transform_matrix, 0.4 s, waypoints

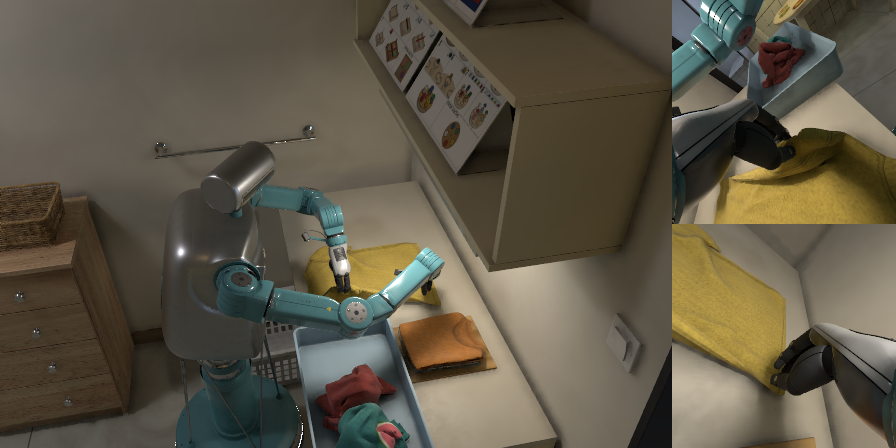R 655 -71 64, 0 0 -100, 42 91 0, 8, tips 15 36 124, 21 59 126, 4 58 125. L 394 -27 81, 0 0 -100, -18 98 0, 0, tips 16 -42 122, 21 -57 125, 4 -57 124. Base. Camera 183 -1419 1378, 12 79 -60, 99 -17 -3
right matrix: -0.908 0.419 0.000 0.655 0.419 0.908 -0.001 -0.071 0.000 -0.001 -1.000 0.064; gripper: 0.008; thumb: 0.015 0.036 0.124; index: 0.021 0.059 0.126; middle: 0.004 0.058 0.125
left matrix: -0.983 -0.182 0.002 0.394 -0.182 0.983 -0.003 -0.027 -0.001 -0.003 -1.000 0.081; gripper: 0.000; thumb: 0.016 -0.042 0.122; index: 0.021 -0.057 0.125; middle: 0.004 -0.057 0.124
base: 0.000 0.000 0.000

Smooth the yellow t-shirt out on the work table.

right matrix: -0.908 0.419 -0.003 0.648 0.419 0.908 0.000 -0.084 0.003 -0.001 -1.000 0.072; gripper: 0.022; thumb: 0.015 0.027 0.124; index: 0.021 0.067 0.125; middle: 0.004 0.067 0.125
left matrix: -0.983 -0.182 0.000 0.395 -0.182 0.983 -0.001 0.004 0.000 -0.001 -1.000 0.080; thumb: 0.017 -0.052 0.118; index: 0.020 -0.047 0.121; middle: 0.004 -0.054 0.123
